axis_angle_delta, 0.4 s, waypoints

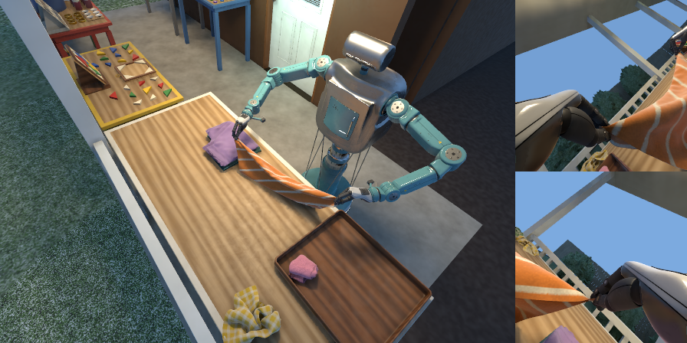R 658 -255 972, 66 28 -70, 64 27 72, 0, tips 15 49 123, 23 52 126, 5 44 122. L 533 357 993, 63 -34 -70, -61 33 -72, 0, tips 12 -38 125, 21 -48 125, 9 -50 127. Base. Camera 1230 641 1970, -41 -49 -77, -80 60 4

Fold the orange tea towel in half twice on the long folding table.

right position: 0.1 0.3 -0.2; rotation: -0.13 0.17 0.98 0.3; thumb: 0.3 2.3 -1.2; index: -0.5 -2.1 -1.1; middle: -0.1 -0.1 -0.1
left position: 0.0 0.0 -0.1; rotation: -0.68 0.08 -0.73 0.7; gripper: 0.0; thumb: 0.6 -3.0 -1.4; index: -0.3 1.6 -0.7; middle: -0.4 1.2 -0.5
base: -0.1 0.1 0.0
